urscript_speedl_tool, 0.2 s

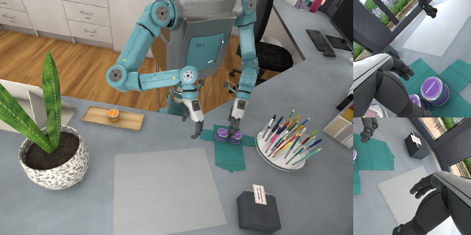R 137 648 540, -15 99 -1, 48 6 -88, 76, tips 15 1 124, 21 92 126, 4 92 125. L 340 692 606, -4 100 -8, 18 9 98, 80, tips 15 1 125, 21 -94 125, 4 -94 125. Base. Camera 773, 9 74 67, 99 -12 0

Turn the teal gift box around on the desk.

speedl(in_tool([0.000, 0.000, 0.000, 0.00, 0.00, 0.00]), a=5) # right
rq_move(52) # right
set_thumb([0.000, 0.000, 0.000]) # right
set_index([0.000, 0.000, 0.000]) # right
set_middle([0.000, 0.000, 0.000]) # right
speedl(in_tool([-0.071, 0.044, -0.011, 0.24, 0.07, 0.82]), a=5) # left
rq_move(44) # left
set_thumb([0.000, 0.000, 0.000]) # left
set_index([0.000, 0.000, 0.000]) # left
set_middle([0.000, 0.000, 0.000]) # left
set_base([0.000, 0.000, 0.00])
